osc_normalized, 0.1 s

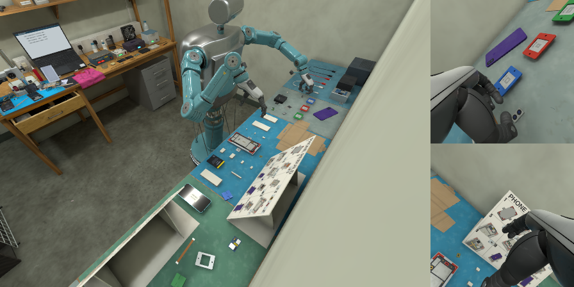R 488 -289 299, 0 0 -100, 100 0 0, 96, tips 15 -12 123, 21 106 124, 4 106 125. L 522 416 31, 0 0 -100, -99 15 0, 9, tips 18 -30 106, 18 -64 108, 6 -43 74. Base. Camera 825 -937 846, -45 51 -73, 77 64 -2

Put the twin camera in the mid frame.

[0.000, 0.000, 0.000, 0.000, 0.000, 0.000, -1.00, 0.000, 0.000, 0.000, 0.000, 0.000, 0.000, 0.000, 0.000, 0.000, -0.010, 0.009, -0.030, -0.001, 0.001, 0.054, 0.82, 0.000, 0.000, 0.000, 0.000, 0.000, 0.000, 0.000, 0.000, 0.000, 0.000, 0.000, 0.000]
